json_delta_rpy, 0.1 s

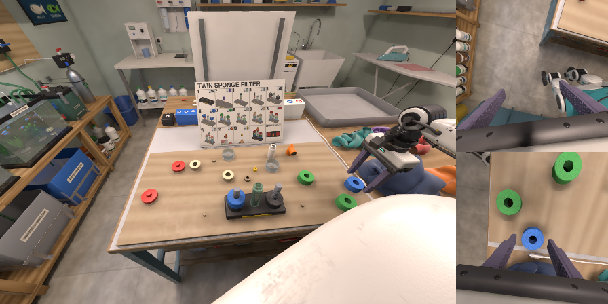R 206 -622 910, 0 0 -100, 92 -39 0, 74. L 231 335 1129, 0 0 -100, 0 -100 0, 128. Base. Head -29 44. Camera 142 -39 1375, 63 -34 -70, -48 -88 0

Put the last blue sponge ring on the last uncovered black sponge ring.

{"right": {"position": {"x": 0.4, "y": -0.2, "z": -8.2}}}
